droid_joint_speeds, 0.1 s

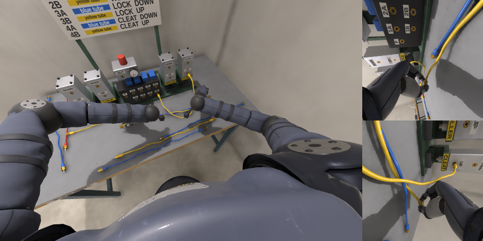R joints 32 41 -55 106 -10 -89 25, 547 -323 49, 11 -76 -64, 99 14 1, 0, tips 12 37 123, 18 58 125, 6 45 63, -10 42 56, -22 42 51. L joints 80 12 -117 92 43 -110 82, 507 168 47, -15 75 -65, -98 -19 0, 1, tips 17 -35 124, 16 -58 125, 7 -45 62, -10 -43 56, -22 -42 51. Torso joints 753. Base. Camera 115 -21 600, 50 -16 -85, -30 -95 0

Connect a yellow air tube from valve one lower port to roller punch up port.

[0.12, 0.05, 0.09, 0.24, 0.14, -0.13, -0.21, 1.00, 0.000, 0.000, 0.000, 0.000, 0.000, 0.000, 0.000, 0.000, 0.000, 0.000, 0.000, 0.000, 0.000, 0.000, 0.000, 0.10, 0.02, -0.03, 0.19, -0.11, 0.08, -0.11, 1.00, 0.000, 0.000, 0.000, 0.002, 0.010, 0.000, 0.000, 0.000, 0.000, 0.000, 0.000, 0.000, 0.000, 0.000, 0.000, 0.000, 0.000, 0.000, 0.00]
